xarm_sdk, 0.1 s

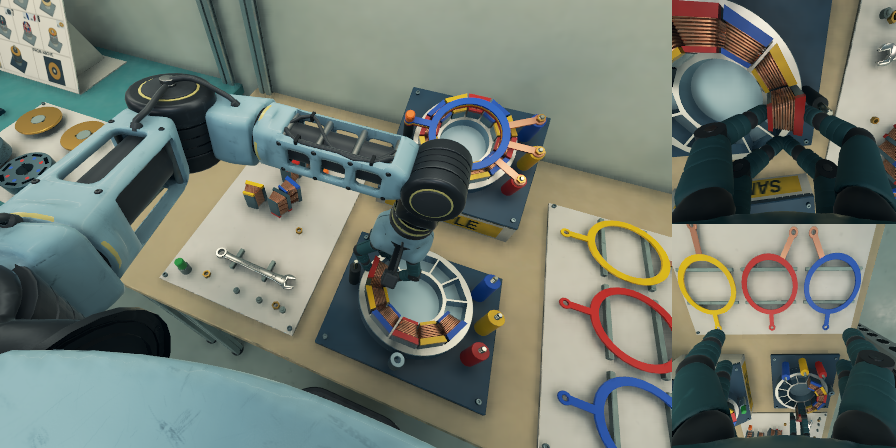R 414 -341 1131, 0 0 -100, -100 0 0, 112, tips 19 -66 131, 19 66 131, -19 66 131, -19 -66 131. L 371 40 967, 0 14 -99, 0 99 14, 27, tips 19 22 130, 19 -21 131, -19 -6 131, -19 4 131. Base. Camera 119 25 1442, 51 21 -83, 38 -93 0
right.set_servo_cartesian([413.6, -340.8, 1130.7, 179.9, 0.1, -90.2])
right.set_gripper_position(850)
right.move_thumb(18.6, -65.9, 131.1)
right.move_index(18.6, 65.8, 131.2)
right.move_middle(-18.6, 65.7, 131.2)
right.move_ring(-18.6, -65.7, 131.2)
left.set_servo_cartesian([371.2, 39.5, 966.8, 172.1, 0.2, 179.9])
left.set_gripper_position(203)
left.move_thumb(18.6, 22.0, 129.8)
left.move_index(18.6, -20.8, 130.9)
left.move_middle(-18.6, -5.6, 130.8)
left.move_ring(-18.6, 3.7, 130.8)
base.move(0.0, 0.0, 0.0)

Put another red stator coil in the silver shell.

right.set_servo_cartesian([413.5, -340.7, 1130.8, 179.9, 0.1, -90.2])
right.move_index(18.6, 65.7, 131.2)
left.set_servo_cartesian([370.3, 39.3, 962.4, 172.2, 0.1, 180.0])
left.set_gripper_position(91)
left.move_thumb(18.6, -0.1, 120.8)
left.move_index(18.6, 18.1, 108.0)
left.move_middle(-18.6, 30.5, 103.7)
left.move_ring(-18.6, -31.8, 103.6)
base.move(-0.1, 0.0, 0.0)
